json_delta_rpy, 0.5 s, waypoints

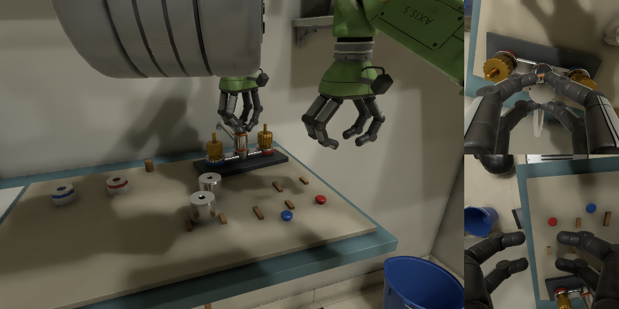R 384 -119 137, 0 0 -100, 0 100 0, 35, tips 19 -26 131, 18 25 131, -18 24 130, -18 -25 131. L 609 11 117, 1 0 -100, -38 93 0, 7, tips 20 10 144, 18 -13 145, -18 -7 143, -18 4 142. Base. Camera -35 187 336, 89 -21 -41, -24 -97 -3

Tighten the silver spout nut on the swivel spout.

{"right": {"position": {"x": -1.3, "y": -0.2, "z": 0.6}, "rotation": {"roll": 0.0, "pitch": -0.1, "yaw": 0.0}, "thumb": {"thumb_x": 0.0, "thumb_y": 0.1, "thumb_z": 0.0}, "index": {"index_x": 0.0, "index_y": -0.2, "index_z": -0.1}, "middle": {"middle_x": 0.0, "middle_y": -0.5, "middle_z": -0.2}, "ring": {"ring_x": 0.0, "ring_y": -0.2, "ring_z": 0.1}}, "left": {"position": {"x": -4.0, "y": -1.7, "z": 0.9}, "rotation": {"roll": 0.2, "pitch": 0.5, "yaw": -63.8}, "grip": 0.00, "thumb": {"thumb_x": -2.1, "thumb_y": -24.8, "thumb_z": -14.8}, "index": {"index_x": 1.0, "index_y": 37.8, "index_z": -25.0}, "middle": {"middle_x": 1.0, "middle_y": 29.0, "middle_z": -19.0}, "ring": {"ring_x": 0.0, "ring_y": -26.9, "ring_z": -19.4}}, "base": {"forward": -0.1, "left": 0.0, "turn_left": 0.0}}
